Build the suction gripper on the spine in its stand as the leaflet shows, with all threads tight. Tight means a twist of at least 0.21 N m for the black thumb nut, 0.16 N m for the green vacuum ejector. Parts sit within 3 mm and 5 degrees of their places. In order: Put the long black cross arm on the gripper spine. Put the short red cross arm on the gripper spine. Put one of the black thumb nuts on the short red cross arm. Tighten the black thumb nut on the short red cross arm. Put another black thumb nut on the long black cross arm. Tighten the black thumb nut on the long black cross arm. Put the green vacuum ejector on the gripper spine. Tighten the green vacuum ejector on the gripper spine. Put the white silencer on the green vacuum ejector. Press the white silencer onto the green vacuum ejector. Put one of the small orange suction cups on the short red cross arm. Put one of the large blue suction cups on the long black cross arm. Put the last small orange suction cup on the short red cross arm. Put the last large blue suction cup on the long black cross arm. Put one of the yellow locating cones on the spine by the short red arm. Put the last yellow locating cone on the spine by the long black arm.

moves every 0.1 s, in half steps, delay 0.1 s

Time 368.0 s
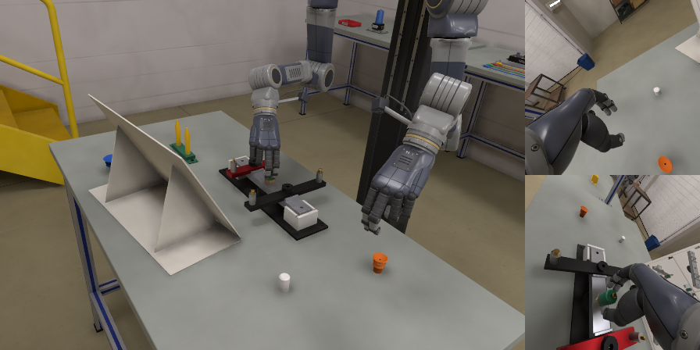C530 R510634496499600500528500404036t515521624i524572625m507572626r490540566l479539560e535596585 L558607408500600500567500574044t515483624i523424626m506424625r490460566l479461559e608596484

R502504508502386496500
R502504508502388496500
R502502508504388498500e384440433
R502502508504386498500e408434418
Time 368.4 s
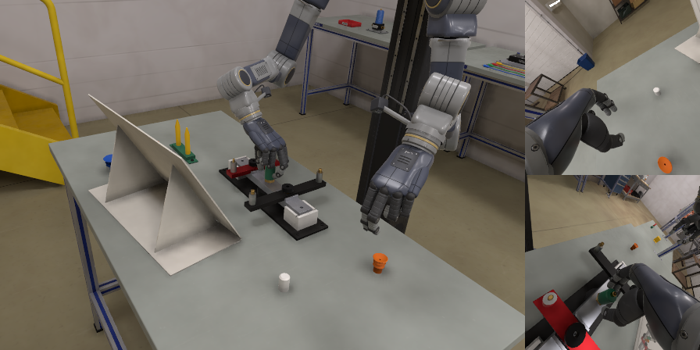C530 R510634496499600499591500458036t515521624i524572625m507572626r490540566l479539560e507586574 L557607408500600500567500574044t515483624i523424626m506424625r490460566l479461559e608596484

R500502508502388498500e436436408
R500502506502388500500e461440405
R500500504500388500500
R500498504500388500500
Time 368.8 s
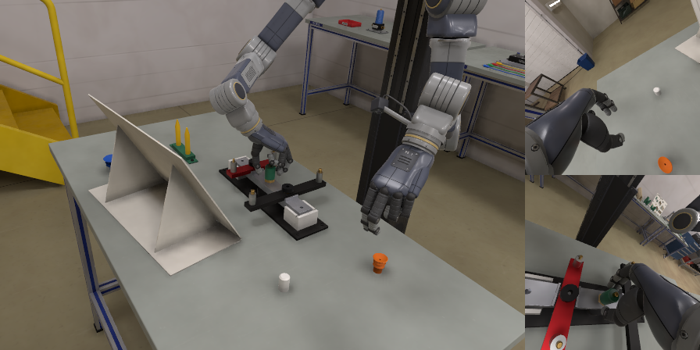C530 R510634497499600500591501541036t515521624i524572625m507572626r490540566l479539560e497573554 L558608408500600500567500574044t515483624i523424626m506424625r490460566l479461559e608596484

R500498504500388500500
R500498502500392500500e506460442
R502498502500410500500e495456456
R500500504500434500500e489458468
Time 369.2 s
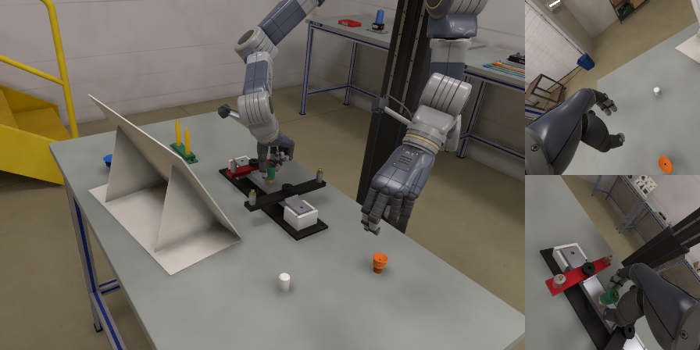C530 R510634497500600500533501595036t515521624i524572625m507572626r490540566l479539560e498564542 L558607408500600500567500574044t515483624i523424626m506424625r490460566l479461559e608595484

R500500504502466500500
hold
R502500504500500500500
hold
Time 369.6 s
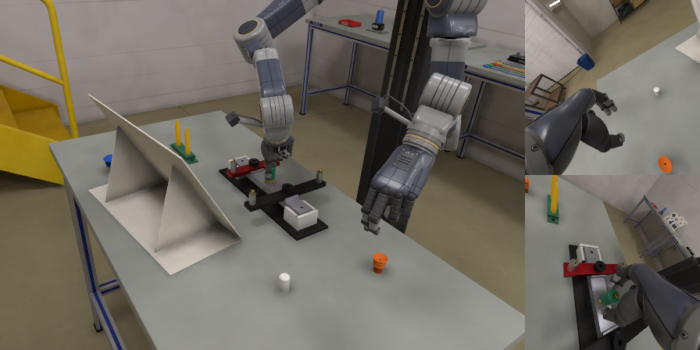C530 R510634497500600500511500599036t515521624i524572625m507572626r490540566l479539560e497562539 L558607408500600500567500574044t515483624i523424626m506424625r490460566l479461559e608595484

hold
hold
Re504508502
Re510518506
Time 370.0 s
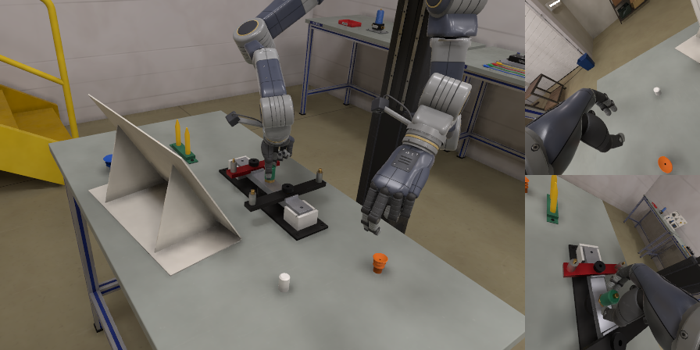C530 R510634497499600500511500599036t515521624i524572625m507572626r490540566l479539560e497562540 L558608408500600500567500574044t515483624i523424626m506424625r490460566l479461559e608595484

Re516524508
Re518526508
Rt500504500i500496500m500495500e518524506
R502498504500502500500t500505500i500495500
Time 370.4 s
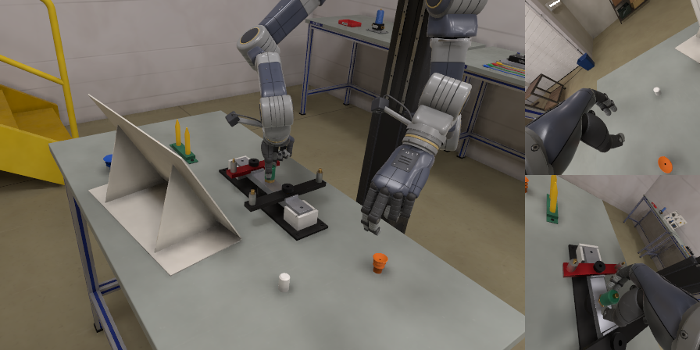C530 R510634497500600500511500599036t515521624i524572625m507572626r490540566l479539560e500566541 L558608408500600500567500574044t515483624i523424626m506424625r490460566l479461559e608595484

R504498506500504500500i500495500m500494500
R504500506498506500500t500504500i500495500m500494500e492494502
R502500504498506500500t500504500i500495500m500494500e490490500
R500498504500506500500t500499500i500495500m500494500e492490496
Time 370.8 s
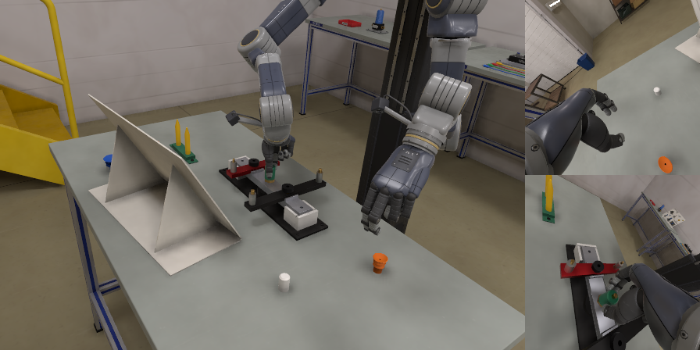C530 R511634497500600500514500599024t515525624i524565625m507564626r490540566l479539560e500568542 L558607408500600500567500574044t515483624i523424626m506424625r490460566l479461559e608595484

R500498504500510500500i500495500m500499499e492490496
R500500504500532500500i500495500e486486500
R500500502500558500500t501507499i499498499m500496498e482490510
R500500502500584500500t501515497i499496498m499492498r500500498l500500498
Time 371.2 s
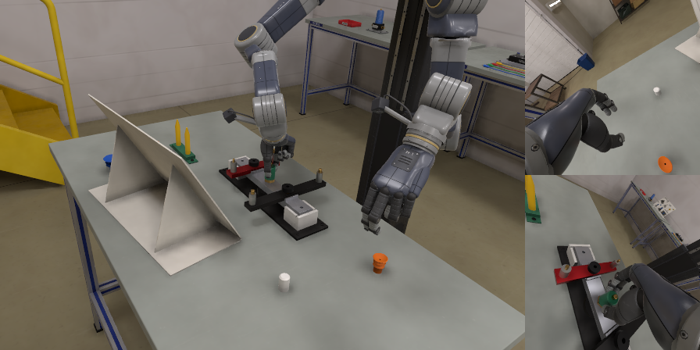C530 R511634498499600500538500592022t515524624i524561626m507562625r490540566l479539560e497565543 L558607408500600500567500574044t515483624i523424626m506424625r490460566l479461559e608595484

R502500502498602500500t502518496i498495498m499491497r500500497l501500497
R502498502498610500500t502516496i499494498m499491497r500500497e490538574
R502498504500614500500t502517495i499492497m500490496r500500497l501501497
R500500504500614500500t502515496i499493498r500500497
